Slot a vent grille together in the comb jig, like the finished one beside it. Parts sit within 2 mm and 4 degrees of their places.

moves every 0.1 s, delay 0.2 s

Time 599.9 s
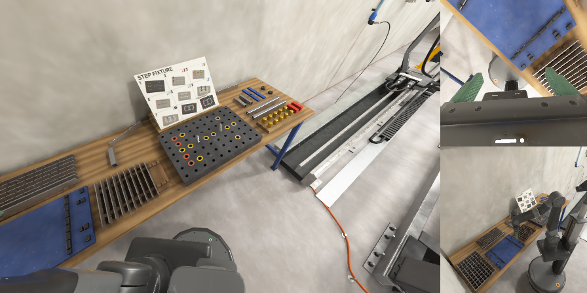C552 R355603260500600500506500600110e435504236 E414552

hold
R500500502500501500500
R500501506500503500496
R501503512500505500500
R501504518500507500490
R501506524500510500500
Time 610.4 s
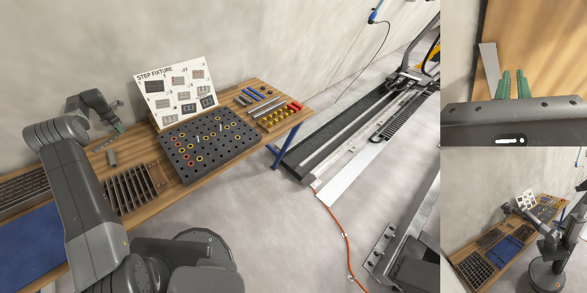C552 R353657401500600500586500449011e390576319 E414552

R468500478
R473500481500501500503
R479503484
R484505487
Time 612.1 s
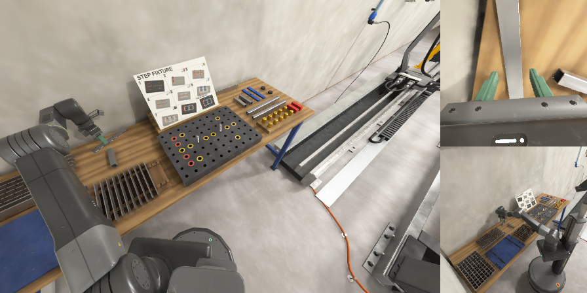C552 R333662388500600500586500449055e379577311 E414552

R501507499
R501505499
R501502499
R501500499500500500503
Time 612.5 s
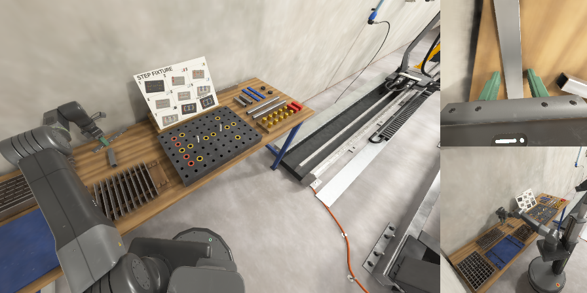C552 R333666387500600500586500449047e379579311 E414552

hold
hold
R500498499500500500496
hold
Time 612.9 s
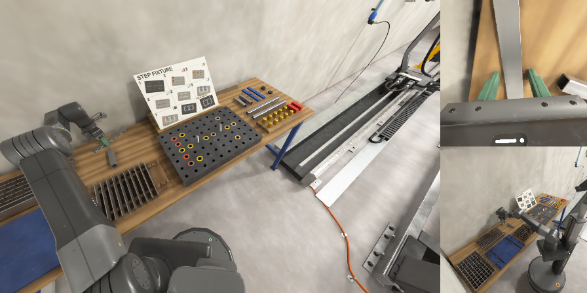C552 R333667388500600500586500449050e379580312 E414552

hold
R502499498500500500506
hold
R501499499
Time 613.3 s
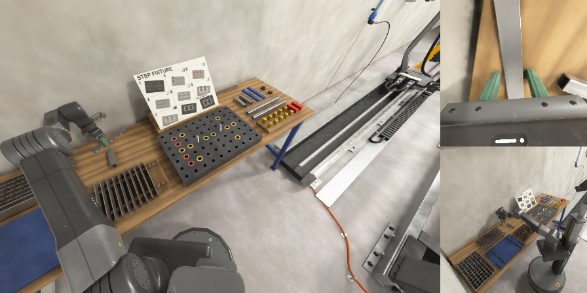C552 R333667388500600500586500449046e379580312 E414552

R500499500500500501477
hold
hold
hold
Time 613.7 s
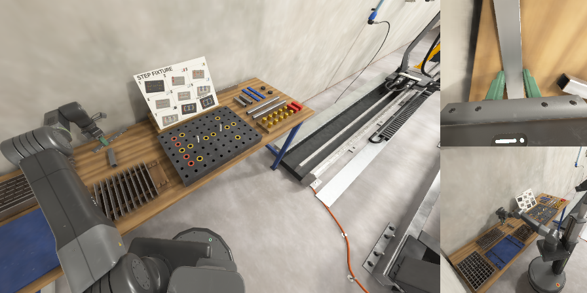C552 R333667388500600499586500449031e379580312 E414552

R501498498500500500491
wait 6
R501498499
hold
hold
R501495499
R502491499
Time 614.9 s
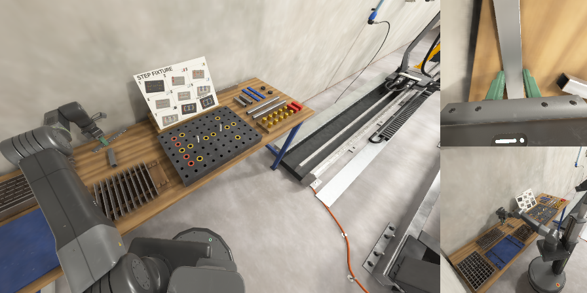C552 R333666387500600499586500449031e379579312 E414552

R502488498
R503486497
R503485496
R505485495
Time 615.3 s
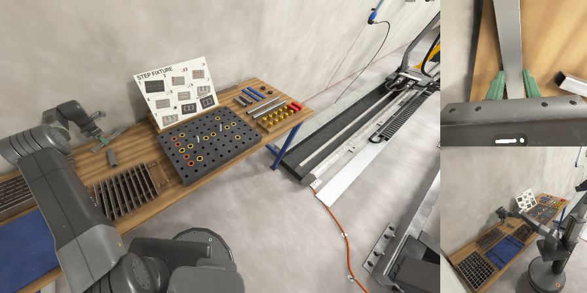C552 R333664387500600499586500449031e379577311 E414552

R508483493
R510481491
R511480490
R511482491
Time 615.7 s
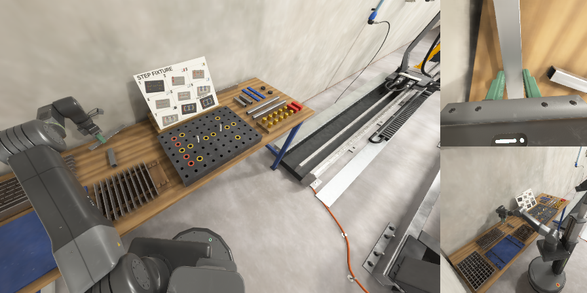C552 R335658385500600499586500449031e381571309 E414552

R509486493
R506491495
R503495497
hold
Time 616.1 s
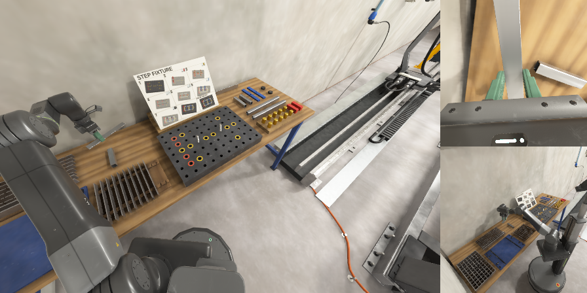C552 R339651382499600500586500449031e384562307 E414552

hold
hold
R504498497501499500500
R508498496501497500500
R515496494500495500500
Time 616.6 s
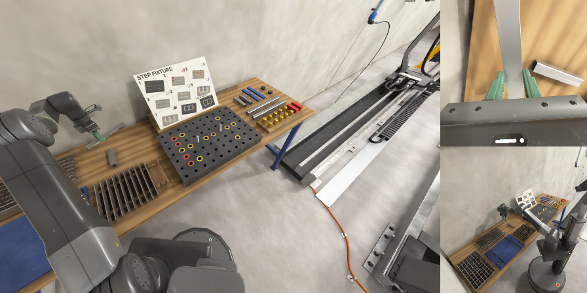C552 R340650382500600499586500449031e385561306 E414552

R522495491500492500500
R530493488500490500500
R536492485500488500500
R540492484500486500500
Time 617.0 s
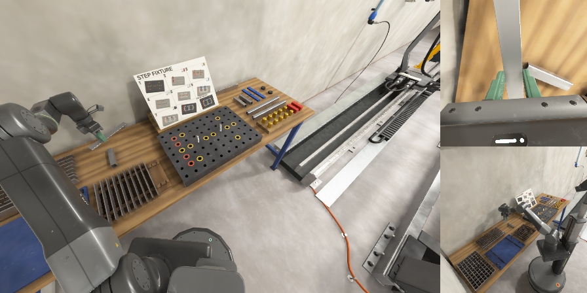C552 R346649380500600500590500456031e388555304 E414552

R541491483500485499500
R542492483500485499500
R542492483500485500500
R542492483500485500500
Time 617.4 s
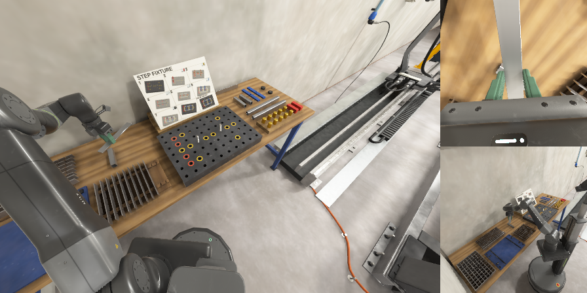C552 R362646374500600500597500475031e397542300 E414552

R543492482500485499500
R543494483500486499500
R543495483500486500500
R542495485500486500500
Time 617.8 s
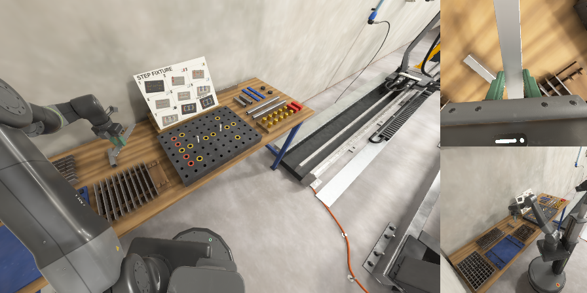C552 R379643367500600500600500497031e407532295 E414552

R542496485500486500500
R543498485500487499500
R543499485500487499500
R543501486500488500500
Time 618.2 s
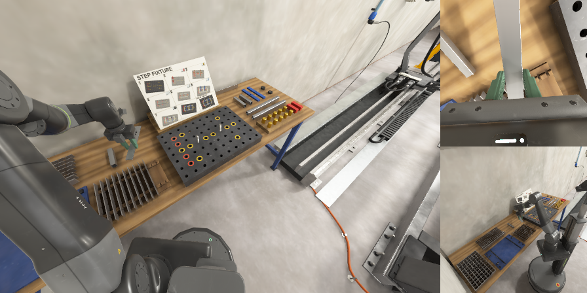C552 R397642360499600500598501518031e417525291 E414552

R543502486500488500500
R543504487500488500500
R543504487500489499500
R542505488501489499500
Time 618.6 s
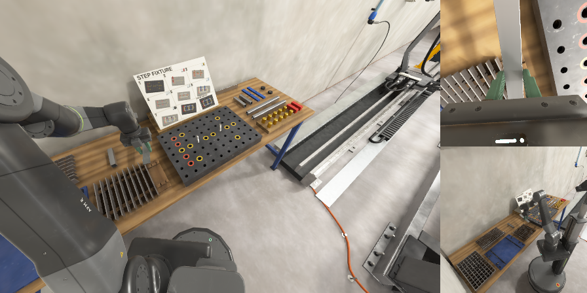C552 R416643355499600500593501536031e425520288 E414552

R541504489501489500500
R536505490500491500500
R529506492500493500500
R519508496500495499500
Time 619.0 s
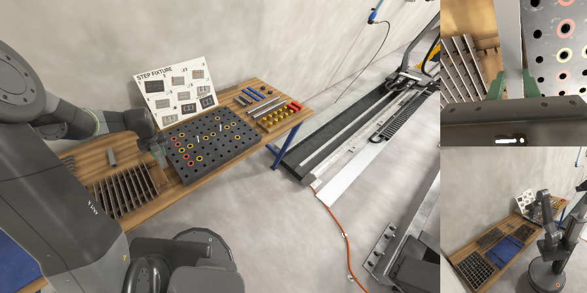C552 R432645351500600500587500550031e433518287 E414552

R512510498500497499500
R506511499
R503508499
R501503500
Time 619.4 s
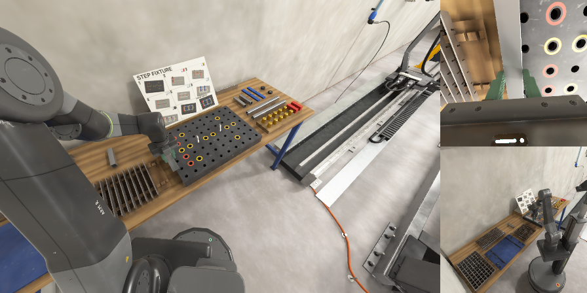C552 R443649348500600500581500558031e437519289 E414552

hold
hold
hold
hold
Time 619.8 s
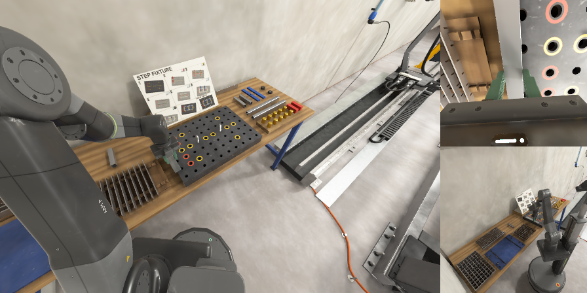C552 R444651348500600500581500558031e437520291 E414552

R500500499
R499501499
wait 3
R499501499
R499502499
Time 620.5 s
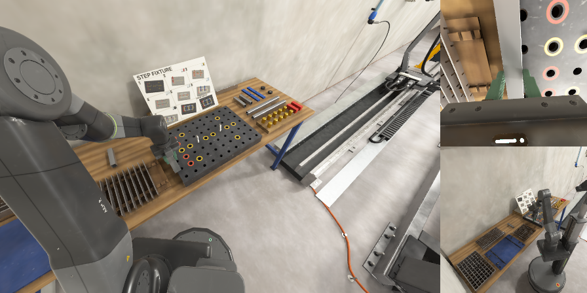C552 R444651348500600500581500558031e437520291 E414552

R499504499
R500504499500499501500
R500504499
R500503499
